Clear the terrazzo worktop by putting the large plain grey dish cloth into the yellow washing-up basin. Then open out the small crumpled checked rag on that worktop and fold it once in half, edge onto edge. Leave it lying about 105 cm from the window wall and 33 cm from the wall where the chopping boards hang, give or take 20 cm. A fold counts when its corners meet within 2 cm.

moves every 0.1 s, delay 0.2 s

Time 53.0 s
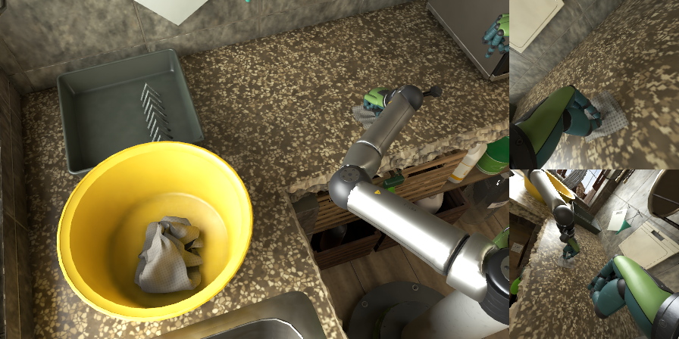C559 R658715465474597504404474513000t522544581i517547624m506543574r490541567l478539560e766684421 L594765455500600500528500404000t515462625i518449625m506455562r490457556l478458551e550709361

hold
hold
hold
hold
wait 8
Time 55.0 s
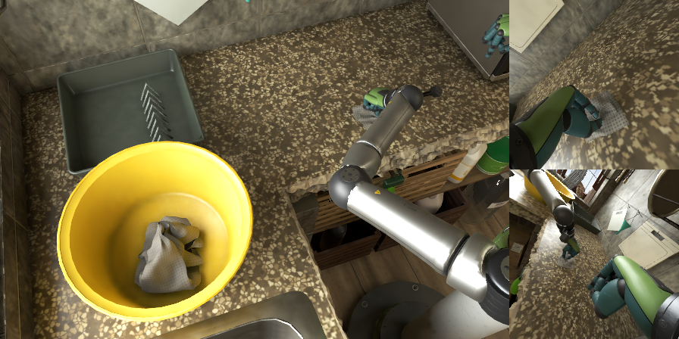C559 R658715465474597504404474513000t522544581i517547624m506543574r490541567l478539560e766684421 L594765455500600500528500404008t515470625i516438626m506457569r490459561l479460556e550709361

Li500499500m500499501r500500502l500500502
Lr500500502
Lm500500501r500500502
L500500499r500500502
L501499495
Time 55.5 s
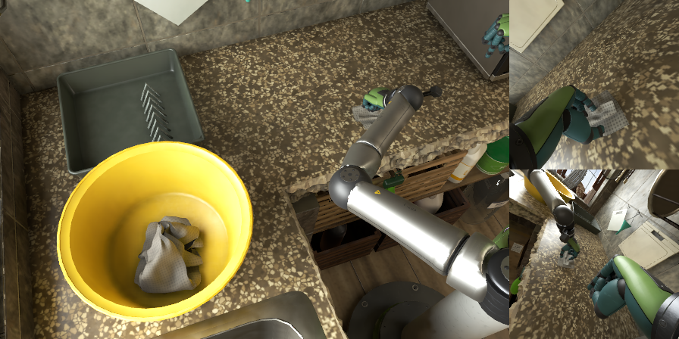C559 R658715465474597504404474513000t522544581i517547624m506543574r490541567l478539560e766684421 L594765455500600500528500404019t515477625i515429625m506456574r490459565l479461560e550709361

L503497490e495496496
L504495487
L504493487
L503489489
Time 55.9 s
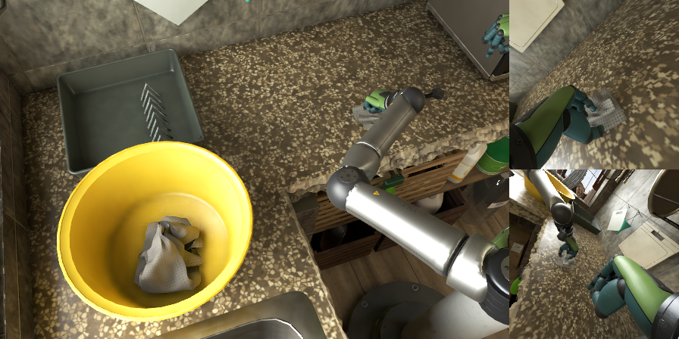C559 R658715465474597504404474513000t522544581i517547624m506543574r490541567l478539560e766684421 L595764451500600501528501404019t515477625i515429625m506457574r490460566l479461560e548708359

L502482490
L496478491
L489476492
L480476492499501500500e485483488
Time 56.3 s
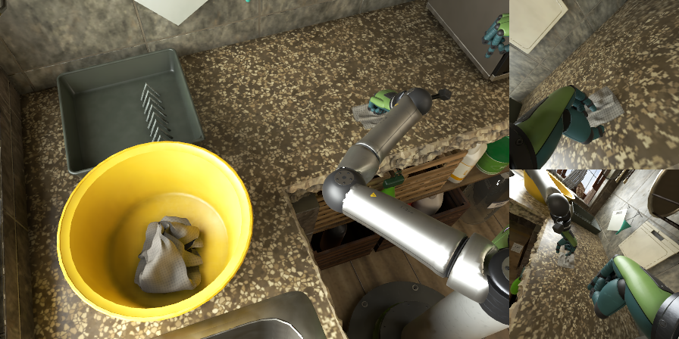C559 R658715465474597504404474513000t522544581i517547624m506543574r490541567l478539560e766684421 L595757447500600501528501404019t515477625i515429625m506457574r490460566l479461560e545706357

L473475492
L470475492500501500500
L472476492
L476481493
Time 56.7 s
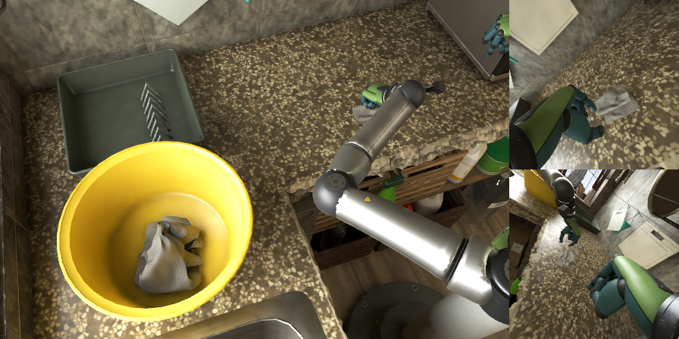C559 R658715465474597504404474513000t522544581i517547624m506543574r490541567l478539560e767684421 L585746443500600500527500404019t515477625i515429625m506457574r490460566l479461560e538699351

L484487496
L492494498
hold
L500499500
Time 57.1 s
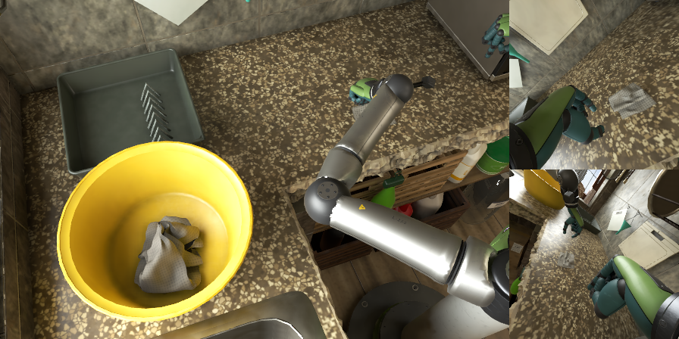C559 R658715465474597504404474513000t522544581i517547624m506543574r490541567l478539560e767684421 L577740441500600500526500404019t515477625i515429625m506457574r490460566l479461560e535696346

hold
hold
hold
L502506506500501500500t500496500i500504500
L504512512501502500500
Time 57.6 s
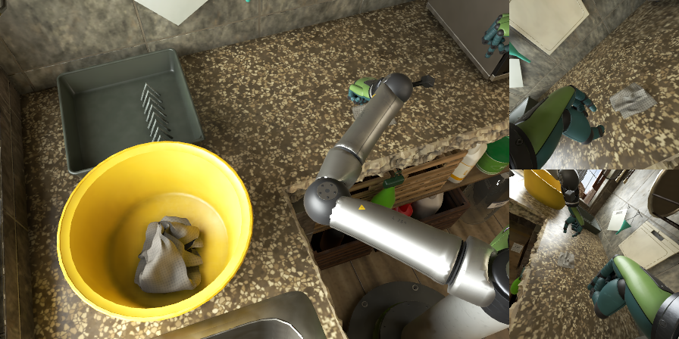C559 R658715465474597504404474513000t522544581i517547624m506543574r490541567l478539560e766684421 L577740441500600500526500404019t515477625i515429625m506457574r490460566l479461560e535696346

L506518517501502501500t500496500i500504500
L507521521501502501500t501491498i501508498m500500499r500500499l500500499e512508515
L508522523502502500500t500499500i500502500m499500500r500501500l501500500e513509516
L508522523502502500500t500494499i500506499m500500499r500500499l500500499
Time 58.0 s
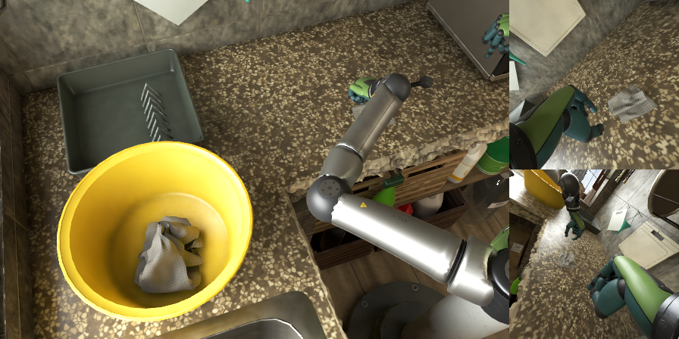C559 R658715465474597504404474513000t522544581i517547624m506543574r490541567l478539560e766684421 L579746447499600501524501403013t515473625i515433625m507457574r490460566l479461560e539699351

L506518518t499504501i499497501m500500501r500500501l501500500
L504512513501501500500
L502506507
hold
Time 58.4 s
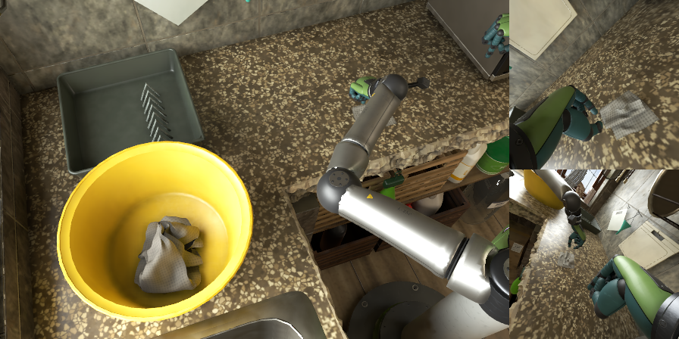C559 R658715465474597504404474513000t522544581i517547624m506543574r490541567l478539560e766684421 L582754456499600503522503402008t515469624i515436625m506457574r490460566l479461559e544703357

hold
L500500499
L501501500t500497500i500502500
L507504501500502501500t501494499i501504499m500500499r500500499
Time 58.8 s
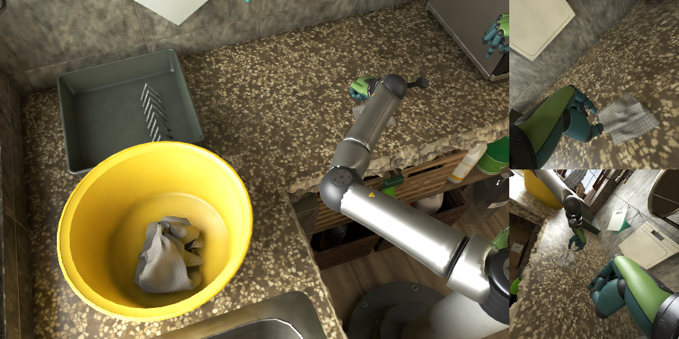C559 R658715465474597504404474513000t522544581i517547624m506543574r490541567l478539560e766684421 L583755457500600503521503402012t515472625i515434625m506457575r490460566l479461559e544703357

L513507503500503501500t502486497i502512497m500500497r500500498l500500498
L518509505500504500500t500497500i500502500m500499500r499500500l499500500
L520511505500504499500t501493498i501507498m500500499r500500499l500500499
L515512503501503500500t499507502i499495502m500500501r500500501l500500501
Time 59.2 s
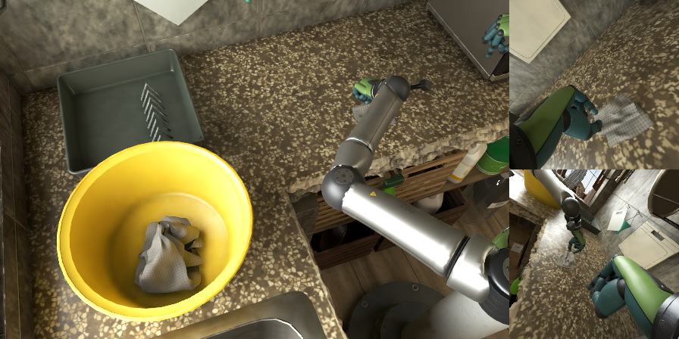C559 R658715465474597504404474513000t522544581i517547624m506543574r490541567l478539560e766684421 L588757458499600503517503402000t516463623i516442624m506457573r490460565l479461558e547705359

L509511502501502500500t499506501m500500501
L504511501500501500500
L501511500
L500511500e501502500
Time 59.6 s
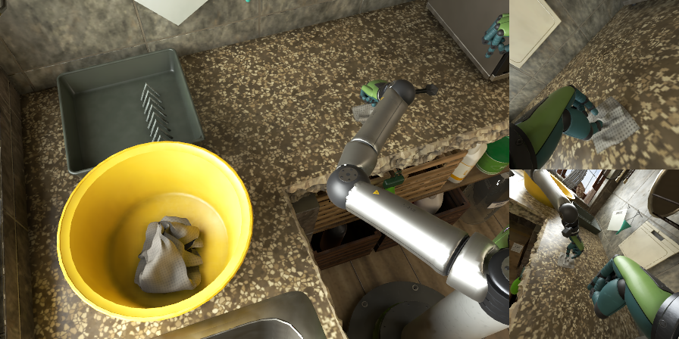C559 R658715465474597504404474513000t522544581i517547624m506543574r490541567l478539560e766684421 L592762459499600504514504401007t515469624i516438626m507456574r490460566l479461559e549708360

L500510500
L500505500
hold
hold
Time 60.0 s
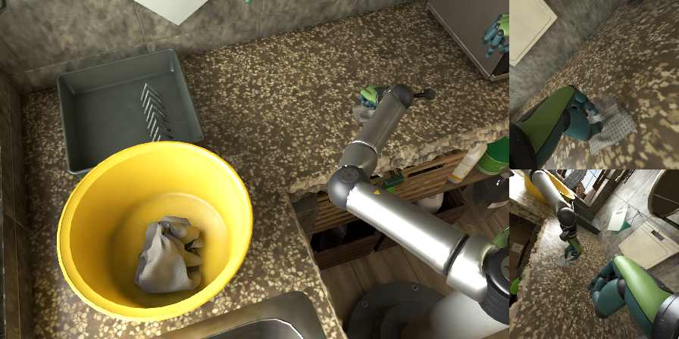C559 R658715465474597504404474513000t522544581i517547624m506543574r490541567l478539560e766684421 L592766459499600504514504401007t515469624i515438626m506456574r490460566l479461559e550709360

hold
Lt500494500i500505500
hold
Li500506500
Lt500495500i501506500
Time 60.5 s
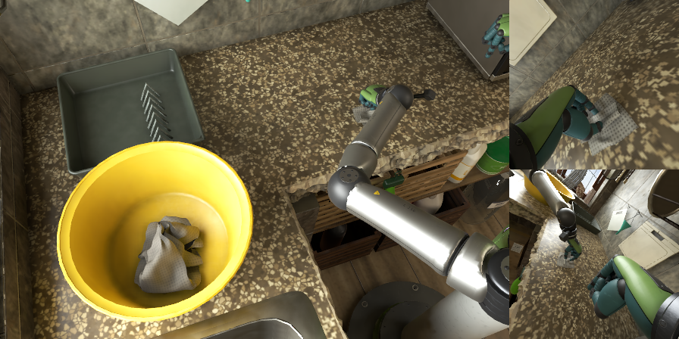C559 R658715465474597504404474513000t522544581i517547624m506543574r490541567l478539560e766684421 L592766459499600504514504401002t515465624i516441626m506456574r490460566l479461559e550709360

Lt500496500i501506500
Lt500495500i501506499
Lt500495500i501507498
Lt500493499i501507498
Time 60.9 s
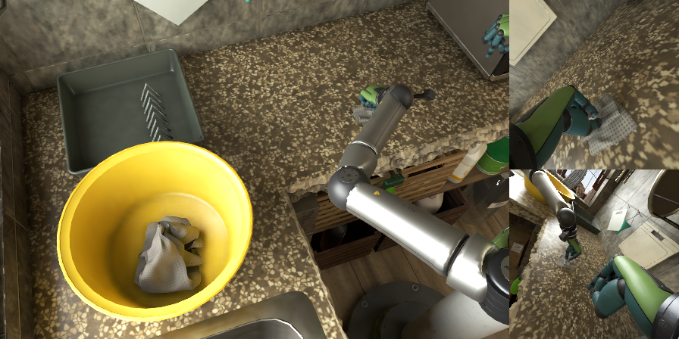C559 R658715465474597504404474513000t522544581i517547624m506543574r490541567l478539560e766684421 L592766459499600504514504401000t515462625i516446626m506456574r490460566l479461559e550709360

Lt500494499i500503499
L500501500t501492498i501507498m500500499r500500499
Lt501487496i502512496m500500497r500500497l500500497
Ll501500497
Lm500500497r500500497
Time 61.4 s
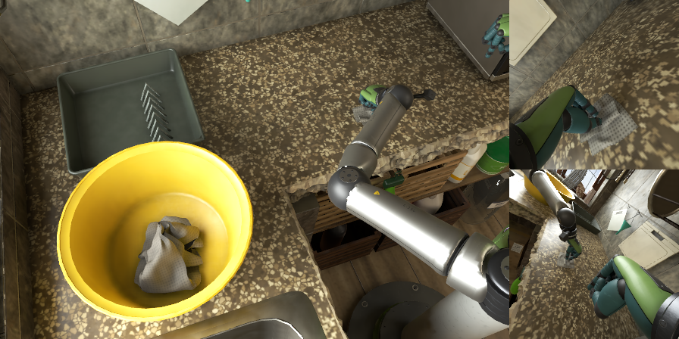C559 R658715465474597504404474513000t522544581i517547624m506543574r490541567l478539560e766684421 L592766459499600504514504401000t515461626i516446626m507456573r490460565l479461559e550709360

Lm500500497r500500497l501499498
Lm500500497l501500498
Lm500500497r500500497l500500498
Lm500500497r500500497l500500498
Lm500500497l500500498
